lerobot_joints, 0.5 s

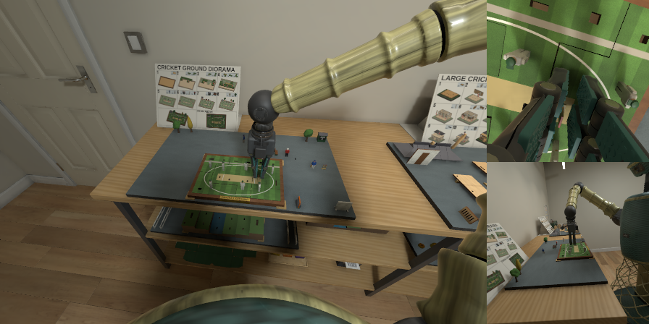R joints 140 34 43 125 -61 -59 80, 582 -121 60, 0 0 -100, -25 -97 0, 12. Torso joints 505. Base. Head -7 42. Camera 134 -11 511, 74 -9 -67, -12 -99 0
{"j1.pos": 139.6, "j2.pos": 33.8, "j3.pos": 42.7, "j4.pos": 124.8, "j5.pos": -61.3, "j6.pos": -59.0, "j7.pos": 79.9, "grip.pos": 11, "t1.pos": 505.5, "forward.pos": 0.0, "left.pos": 0.0, "turn_left.pos": 0.0, "pan.pos": -7.0, "tilt.pos": 42.0}

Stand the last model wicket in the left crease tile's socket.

{"j1.pos": 144.0, "j2.pos": 41.3, "j3.pos": 41.2, "j4.pos": 123.7, "j5.pos": -60.1, "j6.pos": -65.6, "j7.pos": 72.9, "grip.pos": 22, "t1.pos": 505.8, "forward.pos": -0.1, "left.pos": 0.0, "turn_left.pos": 0.0, "pan.pos": -6.9, "tilt.pos": 42.0}
